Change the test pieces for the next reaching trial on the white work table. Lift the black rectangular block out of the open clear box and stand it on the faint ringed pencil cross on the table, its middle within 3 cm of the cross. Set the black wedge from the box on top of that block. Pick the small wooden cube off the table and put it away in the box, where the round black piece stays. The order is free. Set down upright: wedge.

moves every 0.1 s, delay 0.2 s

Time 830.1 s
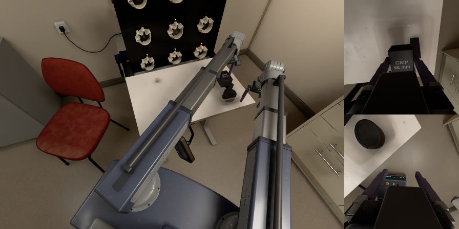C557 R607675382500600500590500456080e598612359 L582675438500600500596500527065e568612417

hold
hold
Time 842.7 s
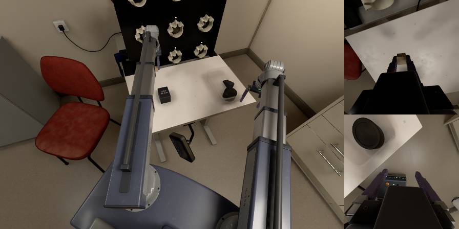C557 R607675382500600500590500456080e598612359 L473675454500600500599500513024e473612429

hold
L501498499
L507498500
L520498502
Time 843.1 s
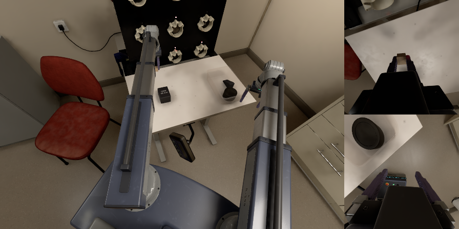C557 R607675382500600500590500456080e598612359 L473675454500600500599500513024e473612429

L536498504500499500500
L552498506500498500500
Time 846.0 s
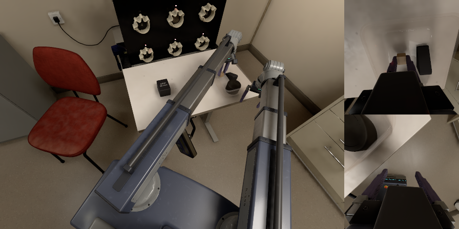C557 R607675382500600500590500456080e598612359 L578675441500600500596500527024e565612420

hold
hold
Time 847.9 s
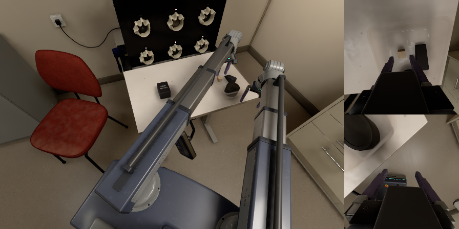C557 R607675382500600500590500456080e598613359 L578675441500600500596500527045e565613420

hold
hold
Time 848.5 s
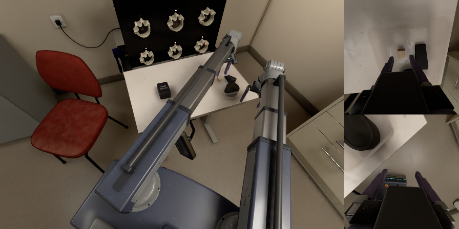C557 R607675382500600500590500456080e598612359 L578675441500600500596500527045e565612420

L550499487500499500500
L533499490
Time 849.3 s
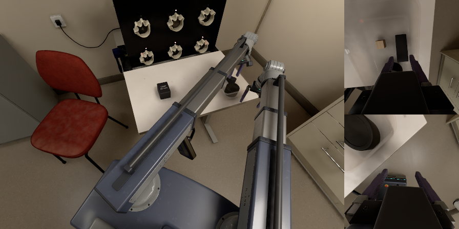C557 R607675382500600500590500456080e598612359 L597675436500600500596500528045e581612416

R499515499e500516500 L500514500e500516500
R500518499e500519499 L499517499e500519500
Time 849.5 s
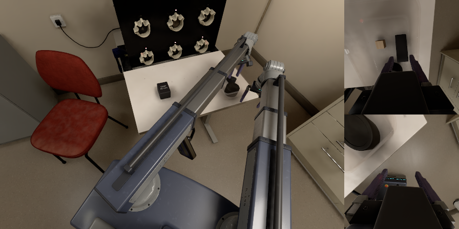C557 R607675382500600500590500456080e598612359 L597675436500600500596500528045e581612417

R500514499e500515500 L500514499e500515500
hold
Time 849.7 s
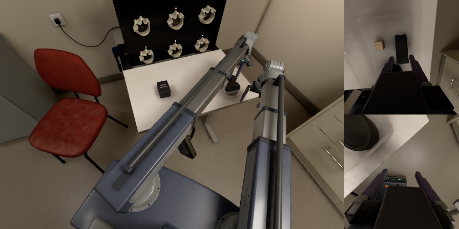C557 R607675382500600500590500456080e598612359 L597675437500600500596500528044e581612417

hold
hold
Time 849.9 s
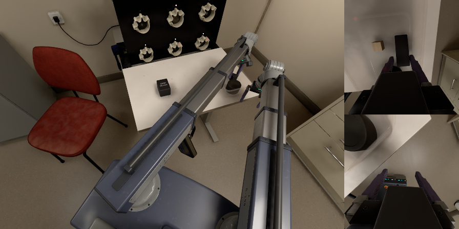C557 R607675382500600500590500456080e598612359 L597675436500600500596500528044e581612416

hold
L499498500500500500460
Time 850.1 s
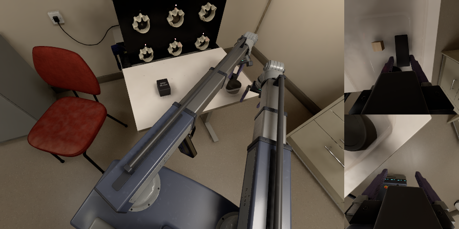C557 R607675382500600500590500456080e598612359 L597675436500600500596500528045e581612416

L499499500500500500460
L499499500500500500460
L500499499500500500460
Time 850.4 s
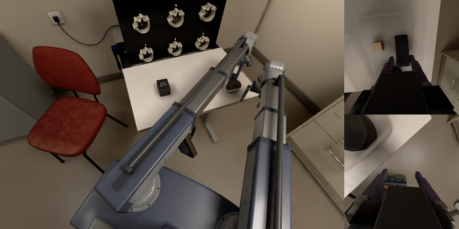C557 R607675382500600500590500456080e598612359 L597675436500600500596500528045e581612417

L500499499500500500490
L500499499500500500490
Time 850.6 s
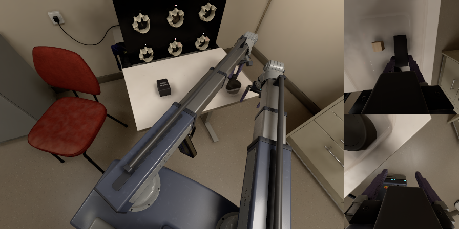C557 R607675382500600500590500456080e598612359 L597675436500600500596500528035e581612417

L499499500500500500490
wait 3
L500499499
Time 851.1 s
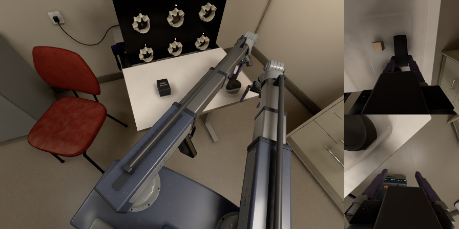C557 R607675382500600500590500456080e598612359 L597675436500600500596500528035e581612417

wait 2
R499498500 L500498499
R499493500e500494500 L500493499e499494500
R500485500e500486500 L499485500e499486500
R500476499e500480500 L499476500e499480500
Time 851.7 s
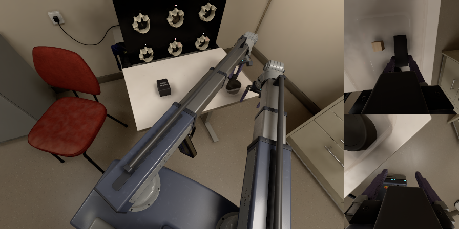C557 R607675382500600500590500456080e598612359 L597675436500600500596500528035e582612417

R500470499e500476500 L499470500e499476499
R499468499e500476500 L500467499e500476499
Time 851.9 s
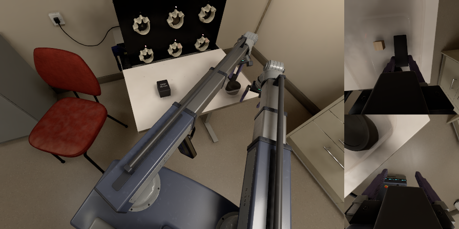C557 R607675382500600500590500456080e597613359 L597675436500600500596500528035e582613417

R499468500e500476500 L500468499e500476499
R499469500e500476500 L500469499e499476499
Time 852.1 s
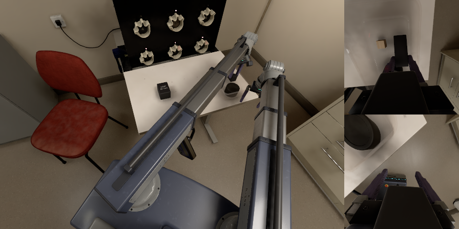C557 R607675382500600500590500456080e598612359 L597675436500600500596500528035e581612417

R500470499e500476500 L499470500e499476499
R500474499e500476500 L499474500e499476499
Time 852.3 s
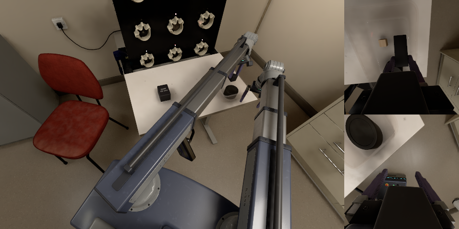C557 R607675382500600500590500456080e598613359 L597675436500600500596500528035e582613417

R500482499 L499481499
L500492499
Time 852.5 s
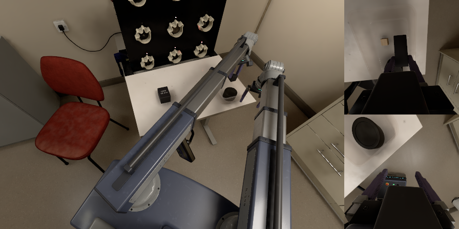C557 R607675382500600500590500456080e597613359 L597675436500600500596500528035e582613417

hold
hold
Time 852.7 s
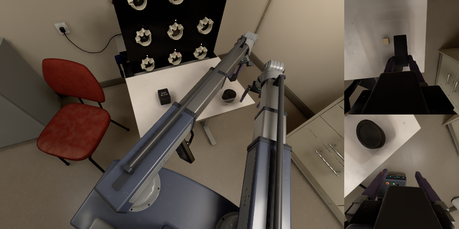C557 R607675382500600500590500456080e598612359 L597675436500600500596500528035e582612417

hold
hold
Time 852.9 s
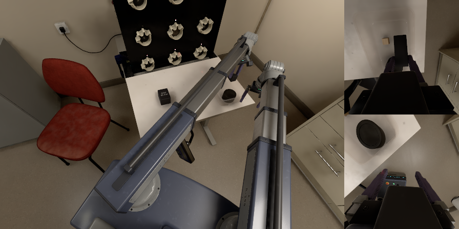C557 R607675382500600500590500456080e598612358 L597675436500600500596500528035e582612417

L497498500
L487499500
L469498501
L447498501
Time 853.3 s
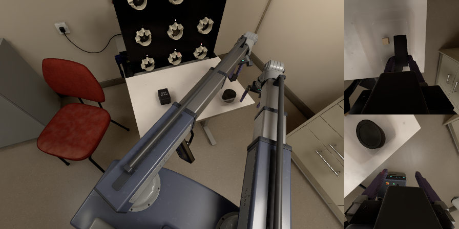C557 R607675382500600500590500456080e598612359 L597675436500600500596500528035e581612417

L427498499
L410498495
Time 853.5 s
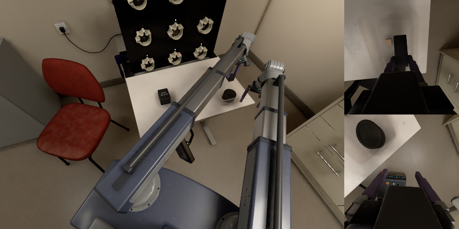C557 R607675382500600500590500456080e597612359 L591675437500600500596501528035e576612417

L398498489
L392498482
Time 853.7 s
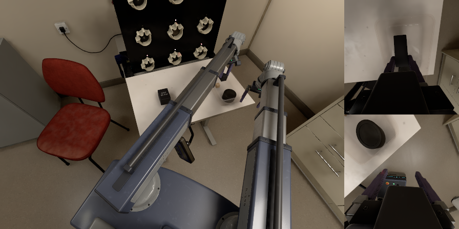C557 R607675382500600500590500456080e598612358 L577675437500600500596500528035e564612416

L392498475
L396498468
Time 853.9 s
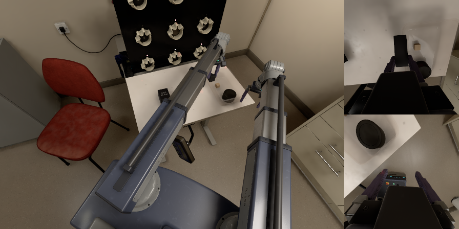C557 R607675382500600500590500456080e598612358 L557675435500600500596500528035e545612413

L403498463500501501500
L414498460
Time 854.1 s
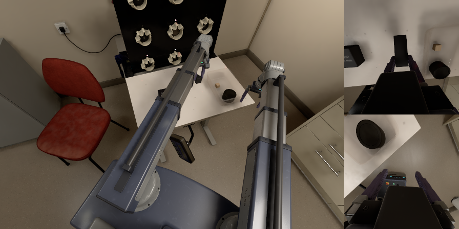C557 R607675382500600500590500456080e598612358 L541675432500600500596500528035e526612408

L429498461
L444498466
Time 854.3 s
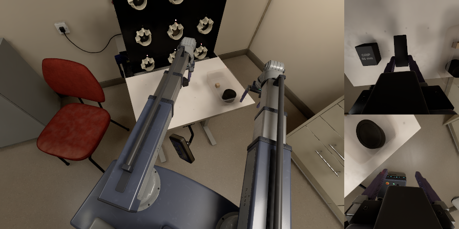C557 R607675382500600500590500456080e598612359 L515675424500600500596500528035e508612400

L461498474
L477499483
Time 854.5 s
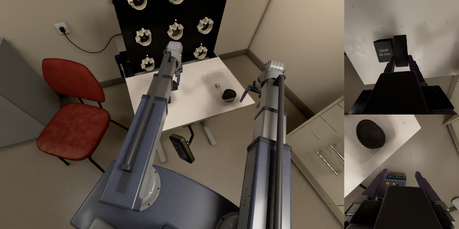C557 R607675382500600500590500456080e598612359 L500675416500600500596500527035e495612391

L490499493
L498499498
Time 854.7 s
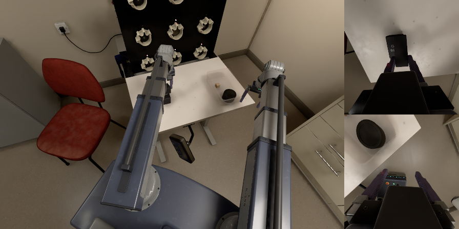C557 R607675382500600500590500456080e598612359 L491675410500600500596500527035e487612385

hold
hold
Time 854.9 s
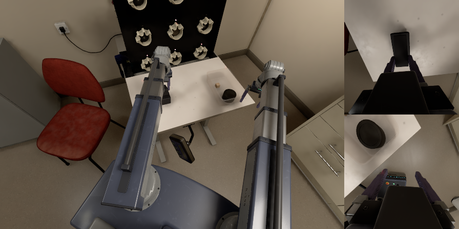C557 R607675382500600500590500456080e598612359 L488675408500600500596500527035e485612383

hold
R500500500 L500500500
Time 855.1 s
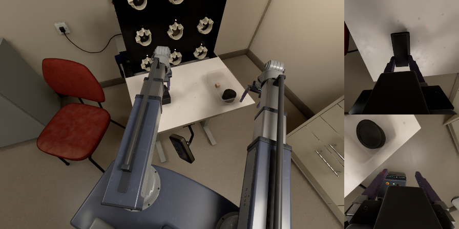C557 R607675382500600500590500456080e598612359 L488675408500600500596500527035e485612383

R500506500e500507500 L500506500e499507499
R500514499e500515500 L500514500e499515499
R500520499e500521499 L500520499e499521499
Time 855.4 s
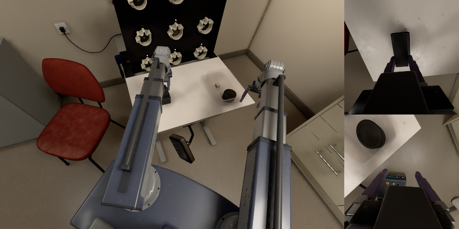C557 R607675382500600500590500456080e598612359 L488675408500600500596500527035e485612383

R500519499e500520500 L500519499e499520499
R500512500 L500512499
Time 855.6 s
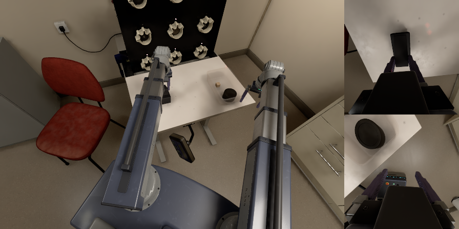C557 R607675382500600500590500456080e598612359 L488675408500600500596500527035e485612384

hold
hold
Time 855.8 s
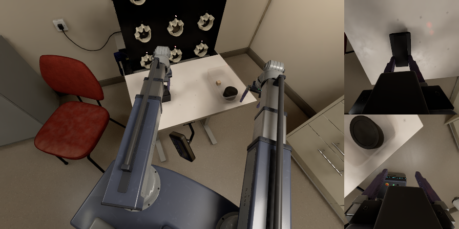C557 R607675382500600500590500456080e598612359 L488675408500600500596500527035e485612383

hold
L500500500
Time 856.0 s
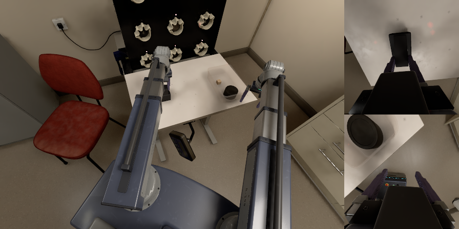C557 R607675382500600500590500456080e598612359 L488674408500600500596500527035e485612384

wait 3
L500500500500500500525
hold
hold
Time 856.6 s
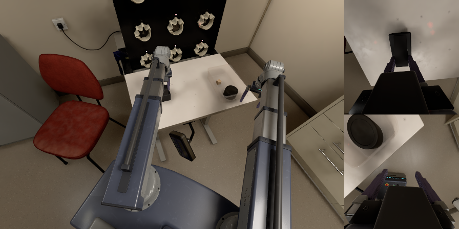C557 R607675382500600500590500456080e598612359 L488675408500600500596500527035e485612384

hold
hold
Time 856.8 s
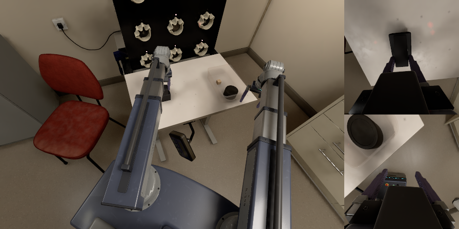C557 R607675382500600500590500456080e598612359 L488675408500600500596500527038e485612384

hold
L500499500
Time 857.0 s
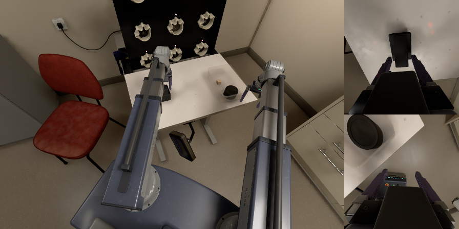C557 R607675382500600500590500456080e598612359 L488675408500600500596500527060e485612383

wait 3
R500496499e500497500 L500496500e500497500
R500489499e500490500 L500489500e500490500
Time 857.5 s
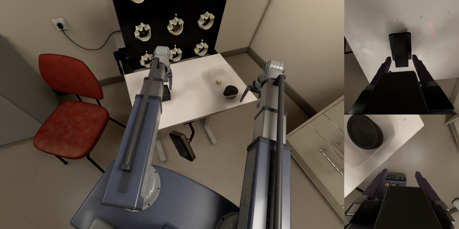C557 R607675382500600500590500456080e598612359 L488675408500600500596500527060e485612384

R500480500e500482500 L500480499e500482500
R501472500e501477500 L500472499e500477499
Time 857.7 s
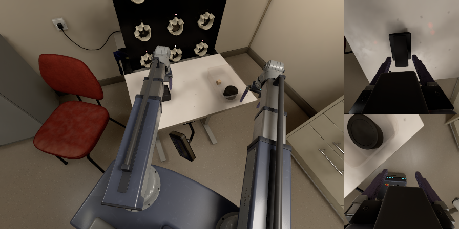C557 R607675382500600500590500456080e598612359 L488675408500600500596500527060e485612384

R500468500e500476500 L500468499e500476500
R500468499e500476499 L500468500e500476500
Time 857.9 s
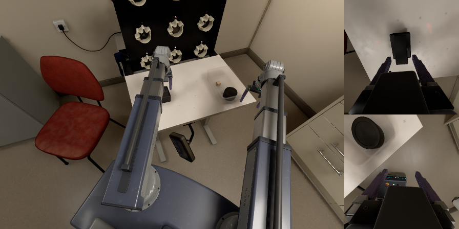C557 R607675382500600500590500456080e598613359 L488675408500600500596500527060e485613384

R500469499e500476500 L500468500e500476500
R500469499e500477500 L500469500e500477500
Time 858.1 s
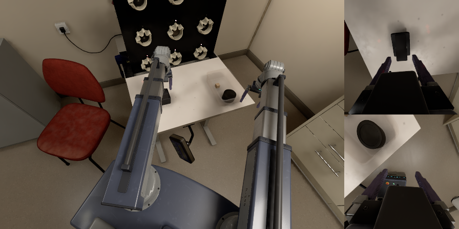C557 R607675382500600500590500456080e598613359 L488675408500600500596500527060e485613384

R500471500e500476500 L500471499e500476499
R500477500e500478500 L500477499e500478499
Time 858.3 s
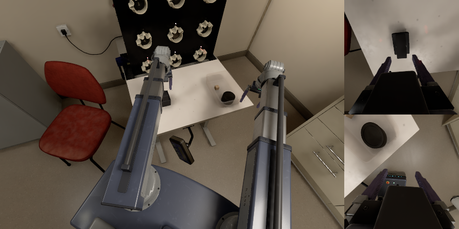C557 R607675382500600500590500456080e598613359 L488675408500600500596500527060e485613384

R500486500 L500486499
hold
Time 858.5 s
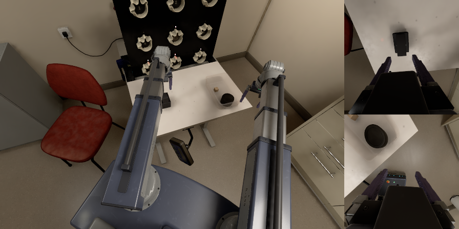C557 R607675382500600500590500456080e598613359 L488675408500600500596500527060e485613384

hold
hold
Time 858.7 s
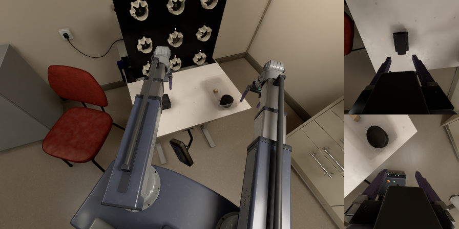C557 R607675382500600500590500456080e598612359 L488675408500600500596500527060e485612384

hold
hold
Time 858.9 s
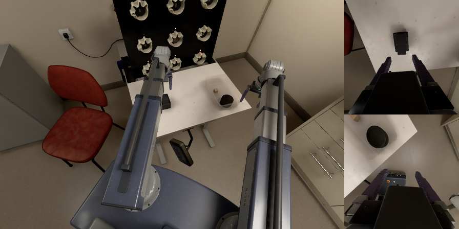C557 R607675382500600500590500456080e598612359 L488675408500600500596500527060e485612383

hold
hold
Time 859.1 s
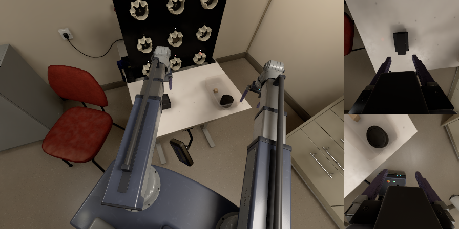C557 R607675382500600500590500456080e598612359 L488675408500600500596500527060e485612383

hold
hold
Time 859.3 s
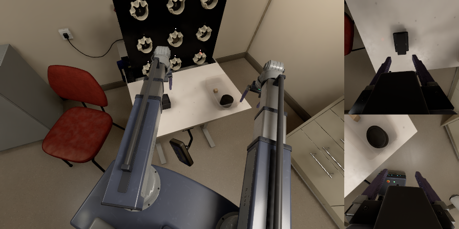C557 R607675382500600500590500456080e598612359 L488675408500600500596500527060e485612383

hold
hold
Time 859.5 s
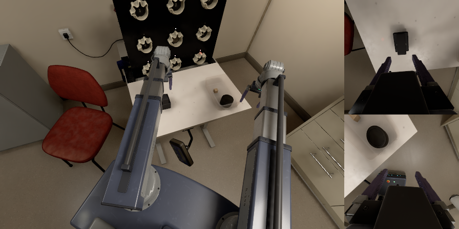C557 R607675382500600500590500456080e598612359 L488675408500600500596500527060e485612383

done
